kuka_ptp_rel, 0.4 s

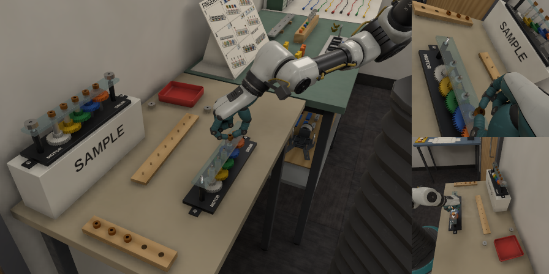R joints -25 39 119 19 -55 26, 344 -363 81, -1 0 -100, 100 -5 0, 3, tips 17 34 106, 18 59 108, 7 45 62, -10 42 56, -22 42 51. Torso joints 446. Base. Camera 605 302 608, -23 -77 -59, -96 28 0

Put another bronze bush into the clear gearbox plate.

PTP_REL {A1 0.29, A2 -0.67, A3 -0.51, A4 -0.11, A5 0.11, A6 -0.68}
GRIP(0.0)
